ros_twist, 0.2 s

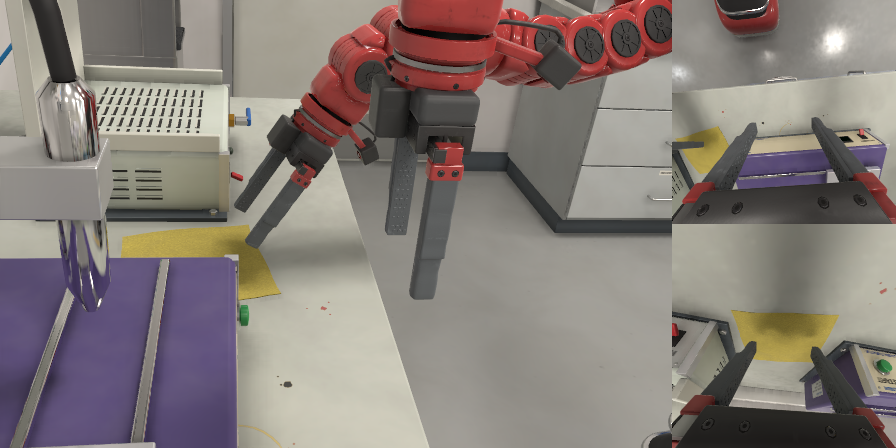R 791 -93 62, 54 7 -84, -14 99 0, 80. L 678 221 213, 0 0 -100, 0 100 0, 80. Camera 816 655 483, -15 -86 -49, -99 13 8

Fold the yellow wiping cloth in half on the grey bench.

right_twist: {linear: {x: 0.014, y: 0.020, z: -0.095}, angular: {x: -0.02, y: 0.04, z: -0.01}}
right_gripper: {position: 0.080}
left_twist: {linear: {x: 0.002, y: -0.003, z: -0.002}, angular: {x: 0.00, y: 0.00, z: 0.00}}
left_gripper: {position: 0.080}
